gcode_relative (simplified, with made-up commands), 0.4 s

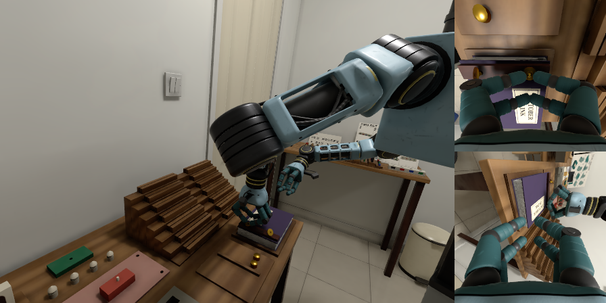R 407 32 90, -25 85 -47, -13 45 88, 12, tips 18 -14 131, 19 14 131, -19 14 131, -19 -14 131. L 341 255 43, 0 0 -100, 91 42 0, 8, tips 19 11 110, 19 -13 110, -19 -7 107, -19 6 108. Base. Camera -101 684 454, 78 -56 -28, -56 -83 8

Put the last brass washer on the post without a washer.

T1 G91 G1 X0.0 Y0.0 Z0.0 A0.0 B0.0 C0.0 S12.4
T2 G91 G1 X0.5 Y-1.0 Z-1.0 A0.0 B0.0 C0.0 S17.6
T2 M100 (thumb) -0.1 9.7 1.7
T2 M100 (index) 0.0 -10.1 3.0
T2 M100 (middle) 0.0 -8.0 1.6
T2 M100 (ring) 0.0 7.2 1.5
